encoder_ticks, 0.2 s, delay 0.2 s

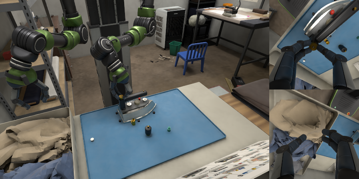R joints 27 -10 121 -23 -78 -145, 381 -423 1023, 0 0 -100, -44 90 0, 41, tips 0 -30 145, 12 29 147, -12 29 146. L joints -54 7 89 -40 -99 -89, 382 -80 941, 0 0 -100, 74 67 0, 12, tips 0 15 144, 12 -16 146, -12 -13 145. Torso joints 793. Base. Camera 975 -220 1419, -76 26 -59, 36 93 -4
2357,1929,3430,1786,1161,394,41,0,-30,145,12,29,147,-12,29,146,1428,2126,3060,1591,926,1040,12,0,15,144,12,-16,146,-12,-13,145,793,0,0,2048

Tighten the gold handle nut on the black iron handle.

2357,1928,3430,1786,1161,394,41,0,-30,145,12,29,147,-12,28,146,1428,2105,3086,1594,989,954,0,0,-1,136,12,-2,141,-12,2,139,793,0,0,2048
